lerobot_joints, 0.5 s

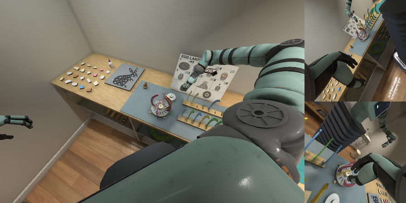R joints 60 87 -89 82 -55 85 29, 362 -414 227, 8 15 -99, -31 94 11, 16, tips 13 25 104, 18 54 106, 4 54 105. L joints 19 85 -15 103 141 -83 -31, 383 366 335, 0 -2 -100, -34 94 -2, 46, tips 12 -10 104, 18 -69 106, 3 -69 106. Torso joints 448. Base. Head -25 55. Camera 58 -31 710, 52 -24 -82, -42 -91 0
{"right_j1.pos": 59.5, "right_j2.pos": 87.1, "right_j3.pos": -89.0, "right_j4.pos": 82.4, "right_j5.pos": -55.4, "right_j6.pos": 84.8, "right_j7.pos": 28.8, "right_grip.pos": 20, "right_thumb_x.pos": 12.5, "right_thumb_y.pos": 25.1, "right_thumb_z.pos": 104.4, "right_index_x.pos": 18.1, "right_index_y.pos": 53.6, "right_index_z.pos": 105.6, "right_middle_x.pos": 3.8, "right_middle_y.pos": 54.0, "right_middle_z.pos": 105.2, "left_j1.pos": 18.8, "left_j2.pos": 85.3, "left_j3.pos": -15.0, "left_j4.pos": 103.4, "left_j5.pos": 141.1, "left_j6.pos": -82.8, "left_j7.pos": -30.6, "left_grip.pos": 57, "left_thumb_x.pos": 12.4, "left_thumb_y.pos": -10.1, "left_thumb_z.pos": 104.5, "left_index_x.pos": 17.8, "left_index_y.pos": -68.7, "left_index_z.pos": 105.7, "left_middle_x.pos": 2.9, "left_middle_y.pos": -68.8, "left_middle_z.pos": 105.5, "t1.pos": 447.9, "forward.pos": 0.0, "left.pos": 0.0, "turn_left.pos": 0.0, "pan.pos": -25.1, "tilt.pos": 54.9}

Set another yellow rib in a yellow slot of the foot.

{"right_j1.pos": 55.8, "right_j2.pos": 88.7, "right_j3.pos": -90.8, "right_j4.pos": 69.5, "right_j5.pos": -46.0, "right_j6.pos": 83.6, "right_j7.pos": 56.4, "right_grip.pos": 20, "right_thumb_x.pos": 12.3, "right_thumb_y.pos": 24.6, "right_thumb_z.pos": 104.5, "right_index_x.pos": 18.1, "right_index_y.pos": 53.9, "right_index_z.pos": 105.5, "right_middle_x.pos": 3.8, "right_middle_y.pos": 54.0, "right_middle_z.pos": 105.2, "left_j1.pos": 18.8, "left_j2.pos": 85.3, "left_j3.pos": -15.0, "left_j4.pos": 103.4, "left_j5.pos": 141.1, "left_j6.pos": -82.8, "left_j7.pos": -30.5, "left_grip.pos": 57, "left_thumb_x.pos": 12.6, "left_thumb_y.pos": -9.6, "left_thumb_z.pos": 104.4, "left_index_x.pos": 17.7, "left_index_y.pos": -68.9, "left_index_z.pos": 105.7, "left_middle_x.pos": 3.0, "left_middle_y.pos": -68.9, "left_middle_z.pos": 105.5, "t1.pos": 447.9, "forward.pos": 0.0, "left.pos": 0.0, "turn_left.pos": 0.0, "pan.pos": -25.1, "tilt.pos": 54.9}
